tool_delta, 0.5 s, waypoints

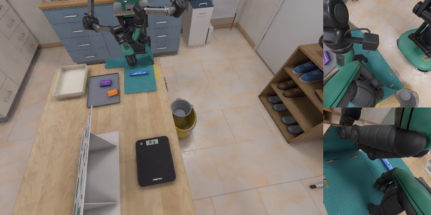R -227 759 908, 1 100 -1, 62 -1 -79, 36, tips 16 21 124, 21 73 125, 4 72 125, -13 73 122, -27 75 109. L -135 663 977, 49 87 6, 86 -49 12, 0, tips 15 -33 123, 20 -45 124, 3 -46 123, -12 -46 121, -28 -49 109. Base. Camera 1657, -2 83 55, 100 2 0

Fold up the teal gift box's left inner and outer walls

R500499507502500500504t500499500i500505501m500500500r500500500l500500500 L499520529462500501500t503472487i498516492m501505497r500502499l500500500 B500500500
